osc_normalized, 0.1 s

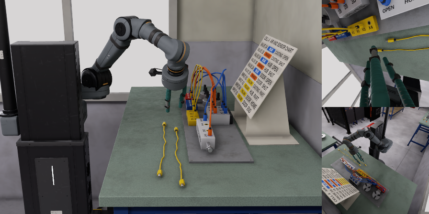R -1 -474 970, 56 3 -83, -75 -41 -52, 52. Base. Camera -1587 -400 1444, 96 -2 -29, -2 -100 -1

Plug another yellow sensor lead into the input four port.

[-0.023, -0.007, -0.020, 0.056, -0.084, -0.063, 0.19, 0.000, 0.000, 0.000]
